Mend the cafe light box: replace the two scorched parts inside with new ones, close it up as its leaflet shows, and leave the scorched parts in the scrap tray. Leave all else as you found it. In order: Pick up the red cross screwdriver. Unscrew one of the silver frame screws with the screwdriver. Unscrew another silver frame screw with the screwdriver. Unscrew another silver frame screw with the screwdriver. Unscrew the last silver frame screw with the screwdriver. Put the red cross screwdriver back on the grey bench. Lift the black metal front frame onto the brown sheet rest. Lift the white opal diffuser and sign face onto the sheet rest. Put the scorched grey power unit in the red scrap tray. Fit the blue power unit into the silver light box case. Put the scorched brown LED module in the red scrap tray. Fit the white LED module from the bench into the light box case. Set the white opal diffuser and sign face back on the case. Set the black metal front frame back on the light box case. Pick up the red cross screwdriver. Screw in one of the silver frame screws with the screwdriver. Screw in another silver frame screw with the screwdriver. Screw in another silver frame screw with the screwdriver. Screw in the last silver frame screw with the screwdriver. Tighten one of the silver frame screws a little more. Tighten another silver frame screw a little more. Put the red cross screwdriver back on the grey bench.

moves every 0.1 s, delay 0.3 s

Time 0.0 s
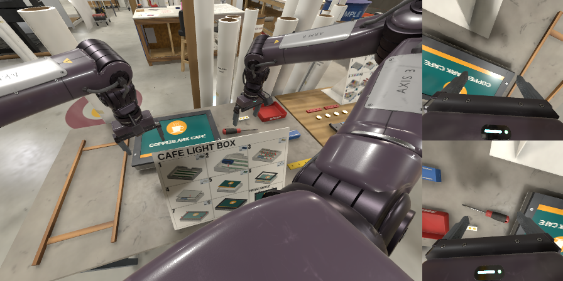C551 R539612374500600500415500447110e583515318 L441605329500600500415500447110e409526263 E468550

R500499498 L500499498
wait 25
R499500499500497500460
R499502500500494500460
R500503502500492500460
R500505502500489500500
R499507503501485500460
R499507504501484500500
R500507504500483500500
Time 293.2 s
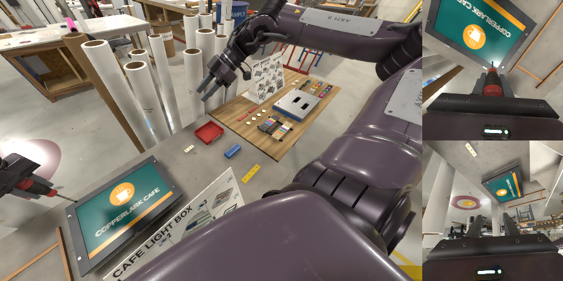C551 R490571360433570477532500405046e592523316 L375611293506600508460509409029e378533214 E468550

L538498512512510491500
L539498513511510491500
L540499514511511491500e499507496
L541501514512511492500
L542500514512511492500
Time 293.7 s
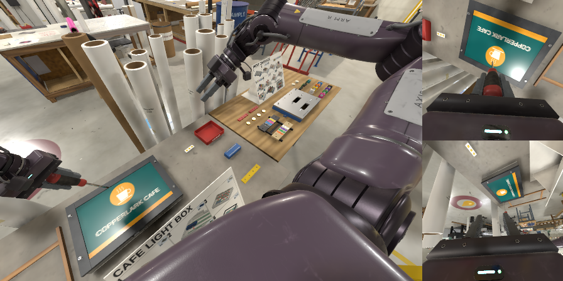C551 R490571360433570477532500405046e592523316 L396610301524594525447535423029e376538208 E468550

L542500512512511491500
L539501511511510492500
L534501510509508493500e499506506
L529500509508507494500
L524500507507506495500
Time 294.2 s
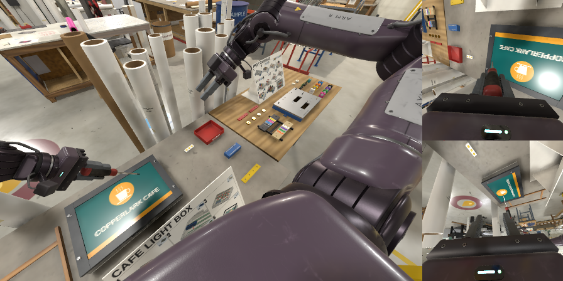C551 R490570360433570477532500405046e592523316 L416610307542583537440556442029e376542207 E468550

L517500504505504497500
L510500501503502498500
L505499499
hold
hold
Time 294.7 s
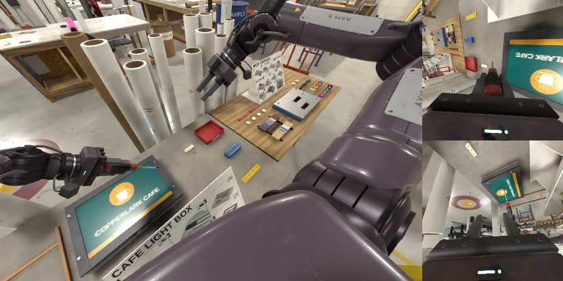C551 R490571360433570477532500405046e591523316 L427611311552575540440566454029e375545209 E468550

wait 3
L499500499
hold
hold
L500499498
hold
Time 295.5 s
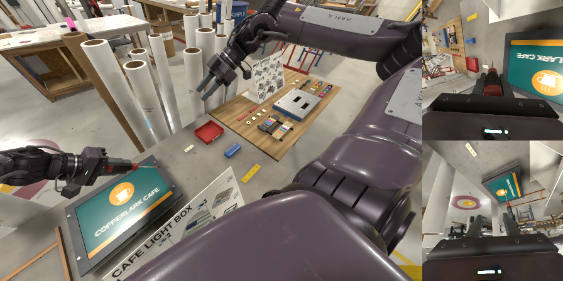C551 R490571360433570477532500405046e592523316 L427611311552575541440566454029e375545209 E468550

hold
R501499499
R503499500500501500500
R506499502500502501500
R508499503500503501500e504500498
R511499505500504501500
R513499507500505502500
R515500508500505503500e508504495
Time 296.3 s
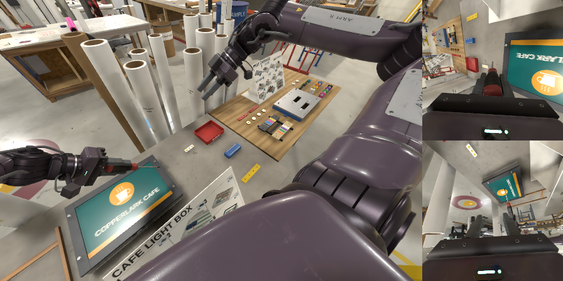C551 R491571362432570478530500405046e593524315 L427611311552575540440566454029e375545209 E468550

R516500508500506503500
R516501508499507503500e509507493
R517503508498507504500
R517503507498507504500e510512493
R515506506498507505500e510512493
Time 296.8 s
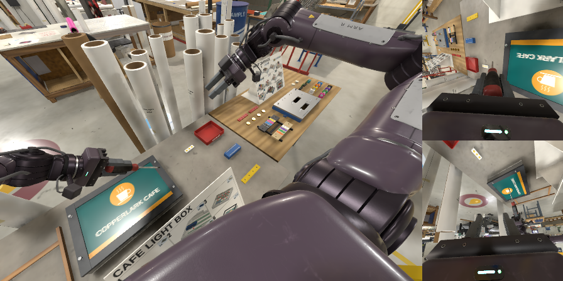C551 R499572366427567485520500402046e599529311 L427612311552575541440566454029e375545209 E468550

R513507505498506506500
R510509503497505506500e508519496
R506511501496505506500e506518497
R500511499496504507500e505521499
R495512497496503507500
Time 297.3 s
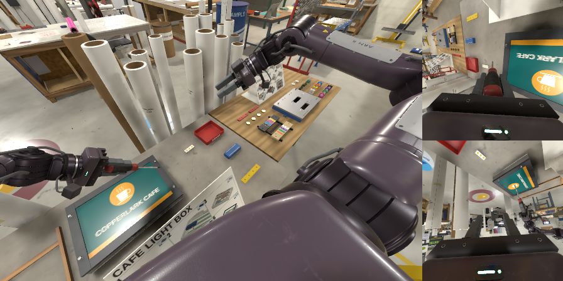C551 R507575371419558492508497400046e605539308 L427611311552575541440566455029e375545209 E468550

R490513494495501507500
R484512490495500507500
R478513487496499506500e494524507
R472511484496497506500e490525511 Le500501502
R466508481496494506500e486524515
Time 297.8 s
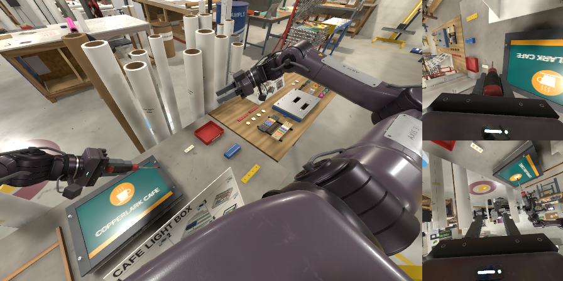C551 R504582371412546491504489401046e606553309 L427612311552575540440566454029e375545209 E468550

R461506479497493505500e482524518
R458503477498493503500e479519520
R457503474499491502500e476514521
R457502472500490501500e474510522
R458500470501490500500e472506522 Le500497503
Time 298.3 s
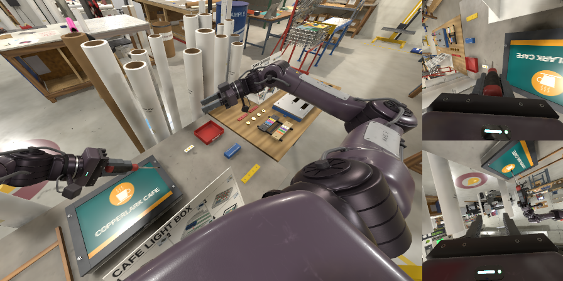C551 R486587363409536480514483403046e599564316 L427611311552575540440566454029e375546209 E468550

R460499468502490499500e471501521
R463500467503490498500e471496520
R467501467504489497500e471493520
R471501469505489496500e471489518
R474502471506490496500e471486516
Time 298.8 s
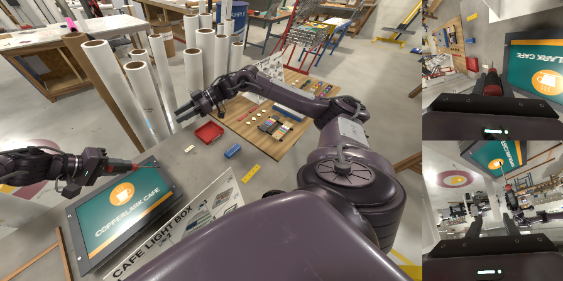C551 R463589347414536463533484407046e585565327 L427611311552575541440566455029e375545209 E468550

R478503473507491495500e473483513
R483506475507492494500e475482511 Le500499504
R487506478507493494500e476481509
R490505482508494495500e478479507
R493508486508495494500e480481506 Le500501503
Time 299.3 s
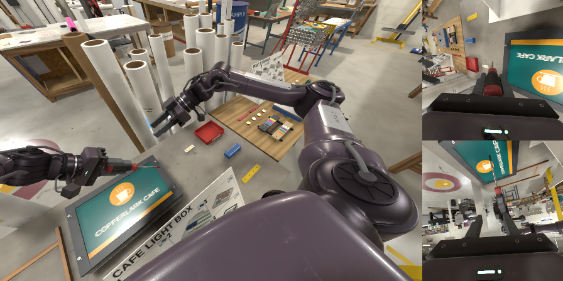C551 R448589332426548453549490413046e571556335 L427610311552575540440566454029e376544209 E468550

R495507489507495494500e482481504
R497507492507496495500e484484503 Le500504502
R498503494507497496500
R500504495506497496500e487484501
R501506497504498496500
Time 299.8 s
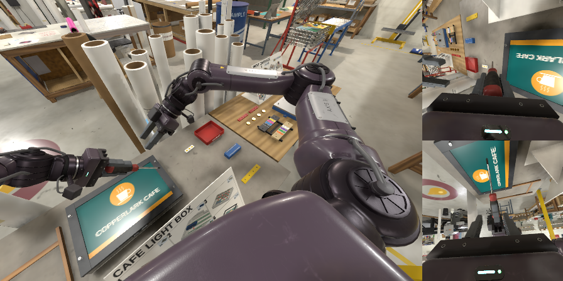C551 R443593324437562453557496418046e562545338 L427610311552575540440566454029e376544209 E468550

R501502498504499497500e491490500
R501502498503499498500
hold
hold
hold
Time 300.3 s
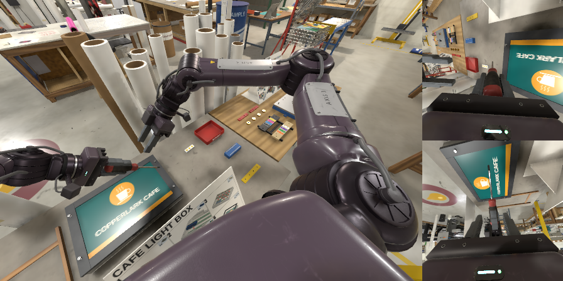C551 R442596323444570457560499420046e558540338 L427611311552575541440566455029e376545209 E468550

hold
hold
R502500500
R503500500
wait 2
R499502497501500500500
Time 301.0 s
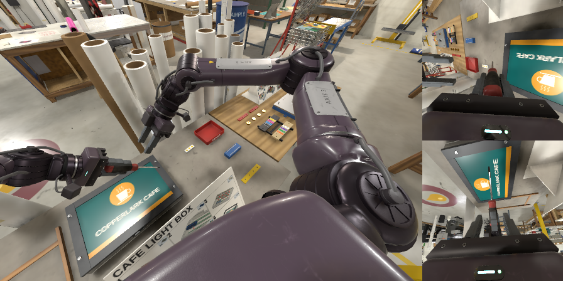C551 R443597323444571457561499420046e558541338 L427611311552575541440566455029e376545209 E468550

R496506495
R493510492
R490513491
R487516489e483504503
R485519488
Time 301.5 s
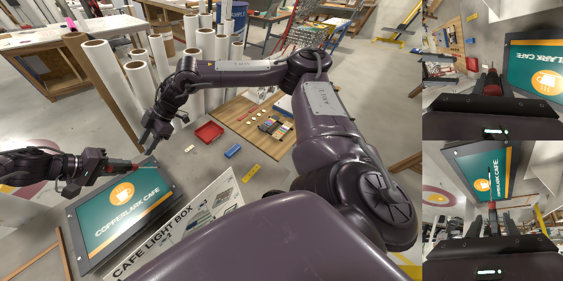C551 R441600321444571457561500421046e556542338 L427611311552575541440566454029e376545209 E468550

R484520487
R485520487
R487517489
R490514491
R494510494
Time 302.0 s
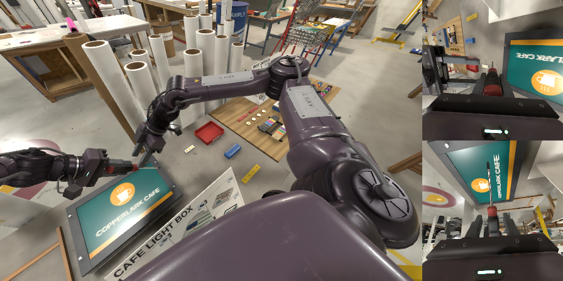C551 R432611315444571457561500421046e547547340 L427612311552575541440566454029e376546209 E468550

R497506496
R499502497
hold
hold
hold
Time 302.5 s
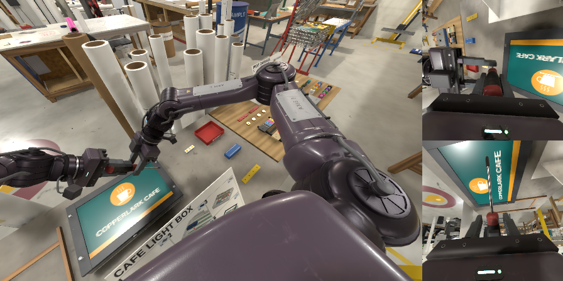C551 R428616312444571457561500421046e542550340 L427612311552575541440566455029e376545209 E468550

R502499500500500500460
R502499500500500500460
R501499499500500500460
R501499499500500500460
hold
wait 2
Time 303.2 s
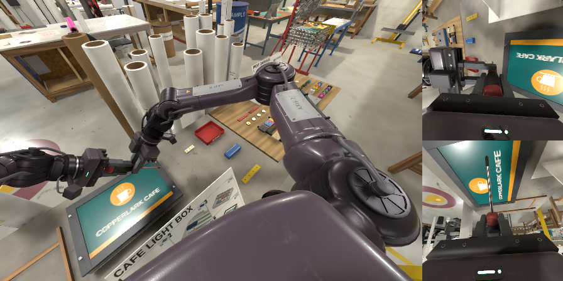C551 R428616312444571457560500420026e542550340 L427612311552575540440566455029e376545209 E468550

hold
hold
hold
L502499499500501500526
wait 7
L499497498
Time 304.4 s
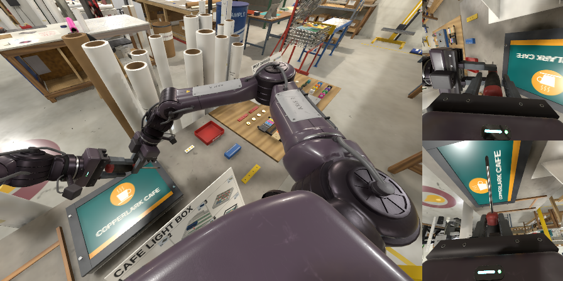C551 R428616312444571457561500420026e542550340 L428612311552575540440566455055e376545209 E468550

L496492495
L492485491
L487478488
L484474486
L483473485
L485476487500500500500
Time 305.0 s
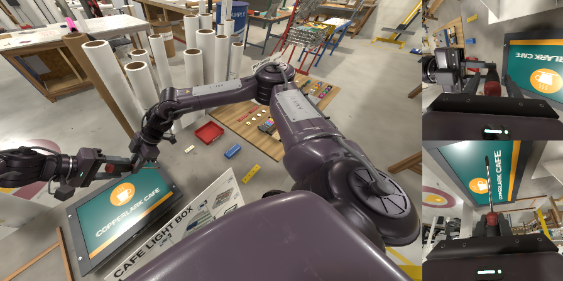C551 R428616312444571457561500421026e542550340 L424607308552575540440566455055e376544204 E468550

L489482490
L494489494
L499495498
hold
hold
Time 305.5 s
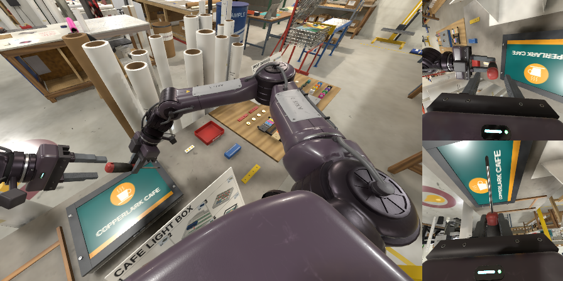C551 R428616312444571457561500420026e542550340 L416595302552575541440566455055e377542197 E468550

L502499499
R502499499
L503498499
hold
L503499500
hold
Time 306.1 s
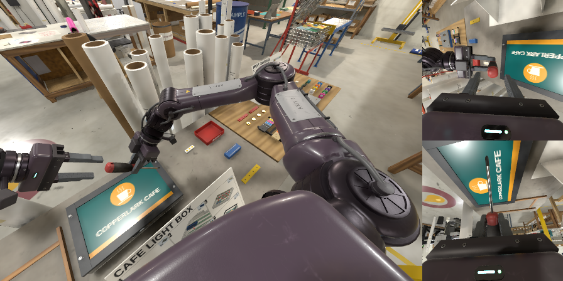C551 R428616312444571457561500420026e542550340 L416595302552575540440566455055e377542197 E468550

hold
R504500502501500499500 L499501497499500501505
R508502505502500498500 L496502495499499502500
R512505508504500496500 L492504492498499503500
R516507511505500493500 L489506488496499504500
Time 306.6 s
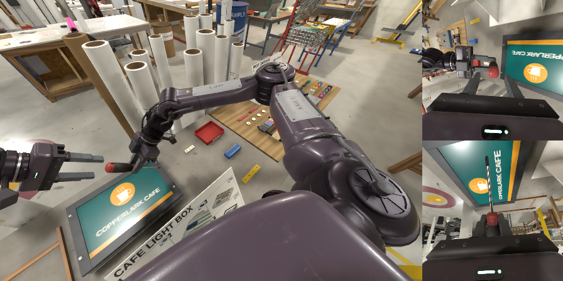C551 R428616312444571457561500420026e542549340 L416595302552575540440566455055e377542197 E468550

R520510516506500491500e497487499 L484508485495499506497
R523512519508500490500 L480511482495499507500e501496497
R527514522509500488500 L477512479494498508500
R530516525510501487500 L474512477493498509507
R531517526510501486500 L473515476492498509500
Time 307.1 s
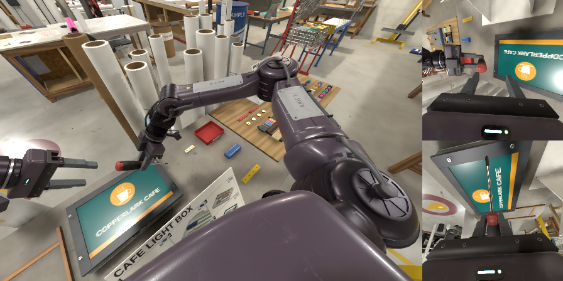C551 R437621320455582466561500420026e543544339 L408599295544582535435557449060e377542194 E468550

R530516526510500486500 L475517476492498510500
R528516525511500486500 L476519478492498510500
R527515523511500487500e484491496 L477520480492498509500
R526515522510500487500 L479523481492498508500e500499504
R525515520510500487500 L481527482493499508500
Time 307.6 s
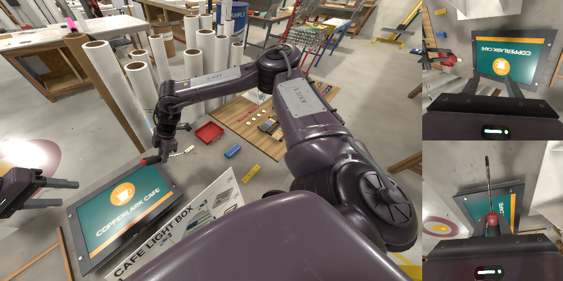C551 R451630333476595481560499420026e539539338 L394607284530592526430539441057e377542191 E468550

R524518519509500489500 L483529486495499507500
R522523518506501492500 L486531488495499506500
R519531514e493512502 L488532489495500506500
R515536511501500499500 L489532491495500506500
R511540507 L489533492495500506500
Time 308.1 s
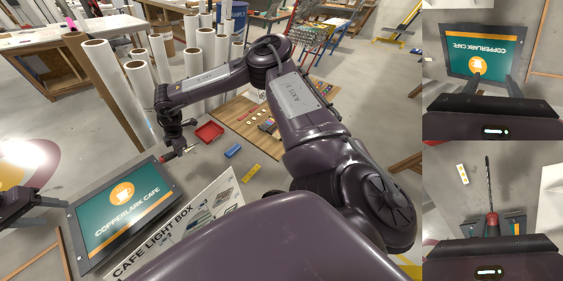C551 R466640346499600499559500420026e533537337 L382623274515598513427520434057e377543192 E468550

R506541503 L489533492495500506500
R503539501 L490529492496500505500
R502535499 L491526492497500505500
R502529499e495526499 L493522493497499504500
R502523499 L496517494498499503500e499503512
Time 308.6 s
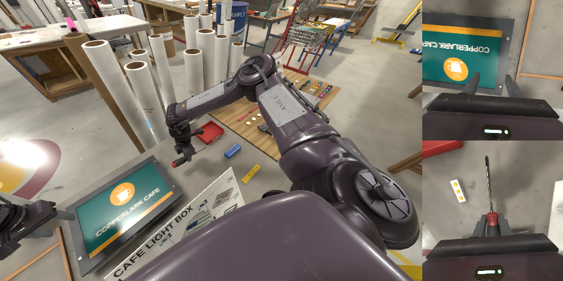C551 R470661349501600500560499420026e529550338 L375640270506600505426507434057e376546197 E468550

R502515499e495515498 L498511496498500502500
R500508500 L499507499
R502506499 L501505498500500501500
hold
hold
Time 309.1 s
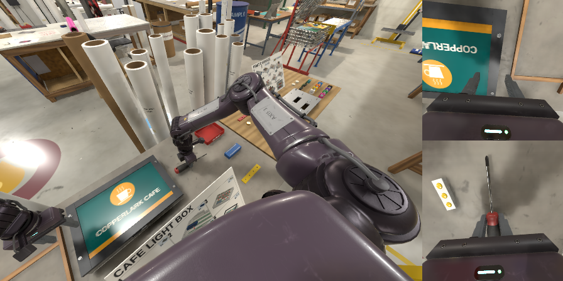C551 R470674349500600500560500420026e528559337 L372651267501600500426500433057e376548201 E468550

hold
R502499500
hold
hold
hold
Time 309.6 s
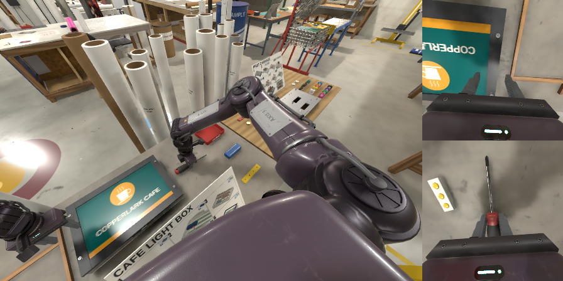C551 R470675350500600500560500420026e528559337 L372651267500600500426500433057e376548200 E468550

L501499500
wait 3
R501500499
R501501499
R501502499
R501501499
R501500499
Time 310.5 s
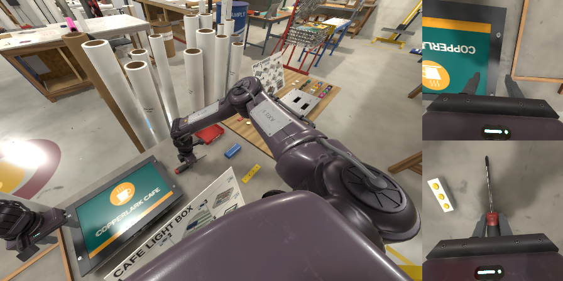C551 R470675349500600500559500420026e527559337 L372651267500600500426500433057e376548201 E468550

hold
hold
R501500499500500501523
hold
hold
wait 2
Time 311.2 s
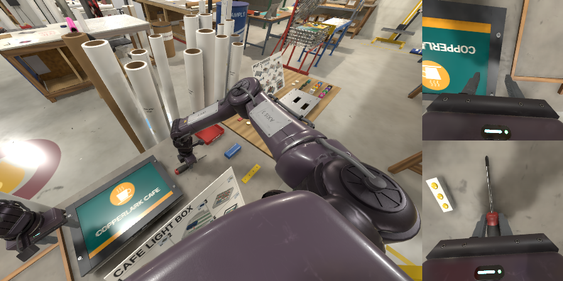C551 R469676349500600500559500420026e527559337 L372651267500600500426500433057e376548201 E468550

hold
R502499500
hold
R502497500500500500508
R502493500
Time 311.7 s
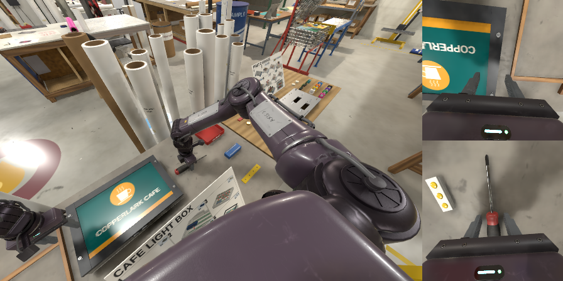C551 R470676349500600500559500420049e528559337 L372651267500600500426500433057e376548201 E468550

R501488500
R501482500
R500475499
R499468497
R498468496500503500500e501482500
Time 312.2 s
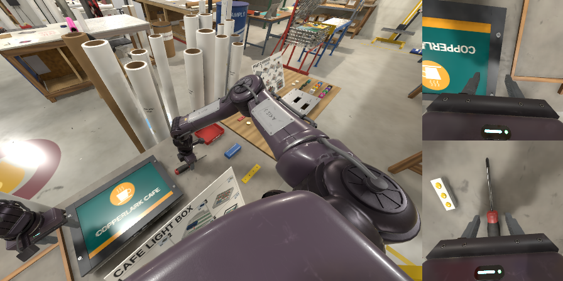C551 R470670349500600500559500420057e529556338 L372651267500600500426500433057e376548201 E468550

R496474495500508500500 Le500499506
R496481494500512500500e497494499
R496487493500515500500 Le500504503
R493489494500517500500e494498498
R494492491499517499500 Le500504503
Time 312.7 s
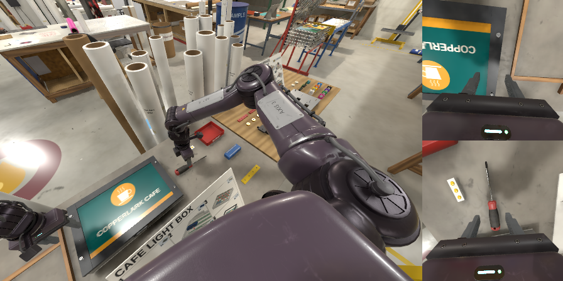C551 R467658347500600500548501412057e532552339 L372653267500600500426500433057e376549201 E468550

R491490491500517500500e491501498
R490493491500517501500
R492497491500517500500
R490495491500517500500
R490497491500516500500
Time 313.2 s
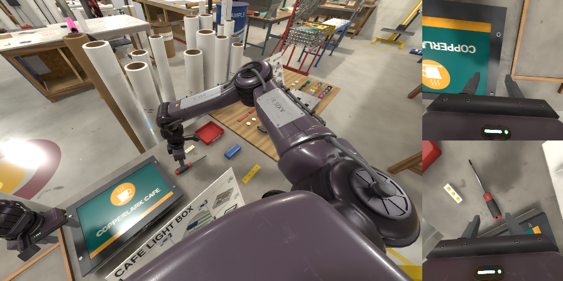C551 R462653343500600500520500402057e529550338 L372652267500600500426500433057e376549201 E468550

R489497492500516500500
R490498492500517500500
R490499492500517500500
R490499493500517500500
R489499492500517501500
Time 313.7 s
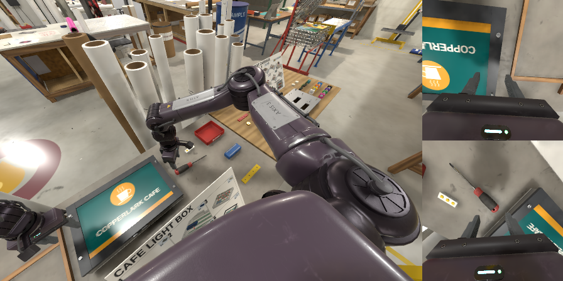C551 R456651339500600500488500401057e524552337 L372652267500600500426500433057e376549201 E468550

R490500491500517501500
R489501492500517500500e485502494
R488501492500517500500e482497493 Le500499506
R488499492500517500500
R489499493500516501500e486501493
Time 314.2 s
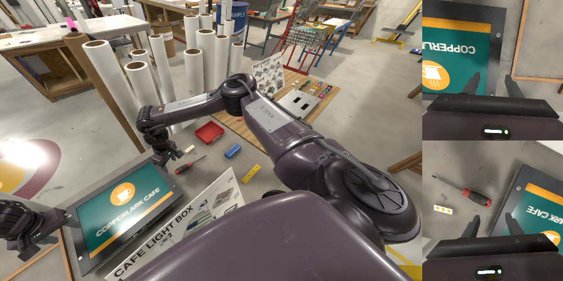C551 R449650335500600500456500410057e518554335 L372650267500600500426500433057e376548200 E468550

R492502493500514500500 Le500501505
R492500494500512500500e489504494
R494500494499510500500 Le500504502
R494496496500508501500e493501496
R497499497500505501500
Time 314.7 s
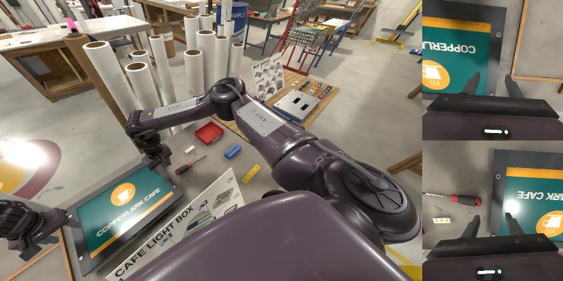C551 R442649331500600500431500428057e512553332 L372649267500600500426500433057e376547201 E468550

R501502498500503500500
hold
hold
hold
R501501499500500500491 L501501499500500500491
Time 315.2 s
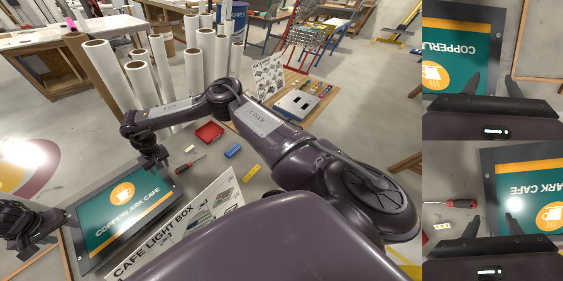C551 R441651330500600500426500433057e511556331 L372651267500600500426500433057e376547201 E468550

R502503499 L501503500
R502507499 L502506500
R502509500 L502509499
R502511499 L501512499
R502513499 L501513500
R503514499 L501514499
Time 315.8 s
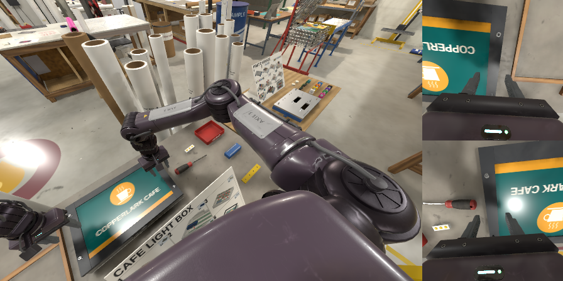C551 R441654330500600500426500433049e510558331 L372654267500600500426500433049e376548202 E468550

R503513500 L501513499e500511506
R502512500e496506496 L502512499
R502510500 L502510499e500507507
R501507500 L502507499
R501506499 L502505499
